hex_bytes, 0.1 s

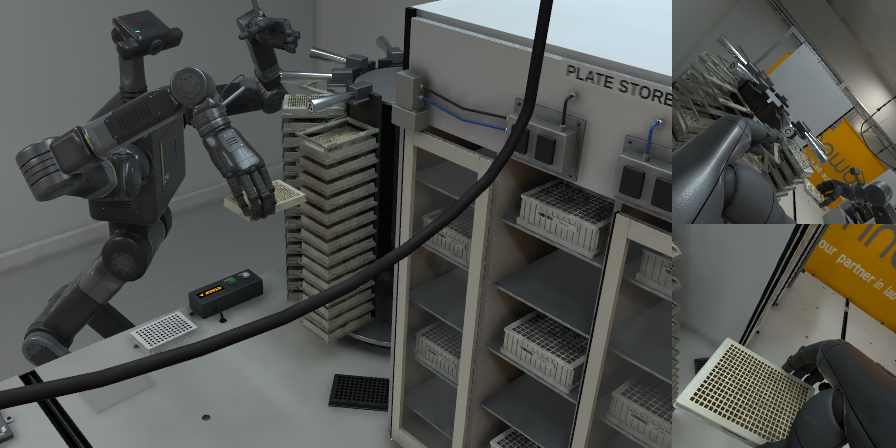R -150 646 1274, 10 99 10, 65 1 -76, 77, tips 15 2 125, 21 93 126, 4 94 126, -12 94 121, -27 91 109. L -165 509 1859, -25 -2 -97, -97 10 24, 96, tips 15 12 123, 21 -106 124, 4 -106 125, -13 -107 122, -28 -104 102. Camera 1069, 0 48 88, 100 0 0

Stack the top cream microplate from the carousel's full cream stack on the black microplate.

7F58018738008008005C08097F38098008008008008008008027EC8078008008007898037FD8027F47E0000800800800800800800800800800800800800800800800
